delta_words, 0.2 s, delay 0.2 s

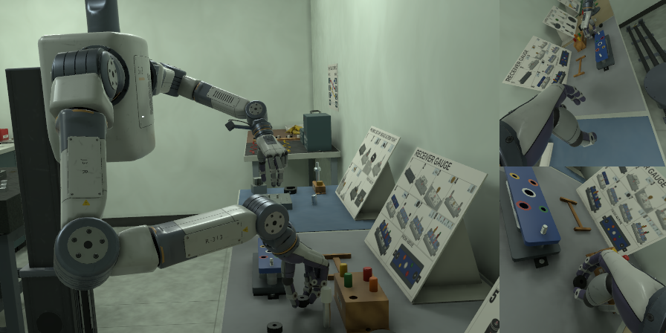R 86 448 1032, 0 100 0, 78 1 63, 21, tips 16 28 124, 24 63 125, 7 63 125, -10 40 61, -21 40 55. L 46 312 1613, 0 100 0, -41 0 91, 68, tips 15 -5 124, 23 -88 125, 6 -88 125, -10 -40 65, -22 -39 59. Base. Camera 475, -1 16 99, 100 5 0

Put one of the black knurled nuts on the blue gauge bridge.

R left 2 up 70 away 15 ccw 3 close 15t502519494i499491497m499491496r500500497l500501497 L close 1t500500500i500500500m500500500r500500500l500500499 B500500500
